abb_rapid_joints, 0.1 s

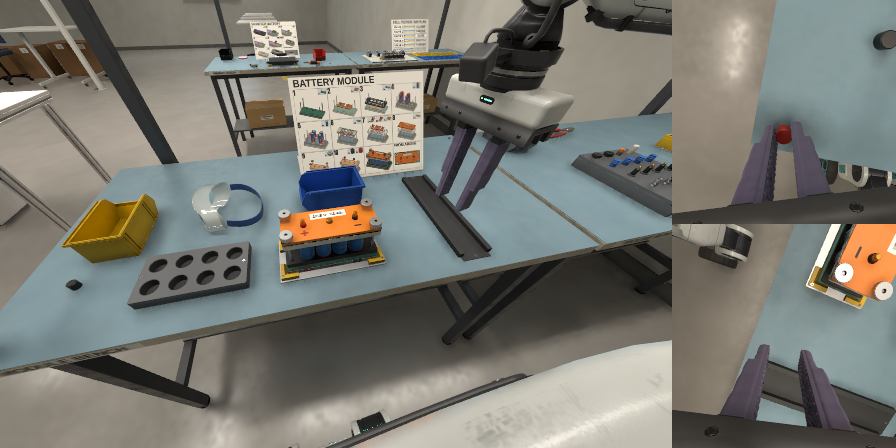R joints 143 60 -123 111 -62 95 125, 383 -301 189, 0 0 -100, 99 17 0, 33. L joints 82 82 -80 91 -91 91 -155, 415 518 24, 1 0 -100, 28 -96 0, 17. Torso joints 305. Base. Camera 148 -23 426, 68 -20 -71, -28 -96 0
T_ROB_R: MoveAbsJ [143.3,59.8,-122.7,111.3,-61.9,95.3,125.4], vmax, fine, tool0;
T_ROB_R: g_MoveTo 33.3;
T_ROB_L: MoveAbsJ [82.0,81.7,-80.3,90.7,-91.1,91.4,-154.6], vmax, fine, tool0;
T_ROB_L: g_MoveTo 16.8;
Set_torso [304.7];
Set_base [0.0,0.0,0.0];

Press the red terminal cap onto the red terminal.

T_ROB_L: MoveAbsJ [83.8,80.4,-78.4,93.8,-90.7,95.2,-150.3], vmax, fine, tool0;
T_ROB_L: g_MoveTo 8.8;
Set_base [0.2,0.0,0.0];
